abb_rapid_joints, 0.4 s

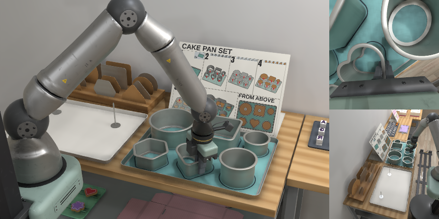R joints 51 43 -5 109 16 31 -27, 328 -389 868, 5 7 -100, -67 -74 -8, 7. Torso joints 588. Base. Camera -776 -733 1736, 81 33 -49, 36 -93 -3
MoveAbsJ [51.4,43.1,-5.3,109.0,16.2,30.6,-27.2], vmax, fine, tool0;
g_MoveTo 7.0;
Set_torso [587.6];
Set_base [0.0,0.0,0.0];

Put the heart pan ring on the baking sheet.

MoveAbsJ [51.7,43.7,-5.0,108.9,16.4,30.0,-27.4], vmax, fine, tool0;
g_MoveTo 0.0;
Set_base [0.0,-0.2,0.0];
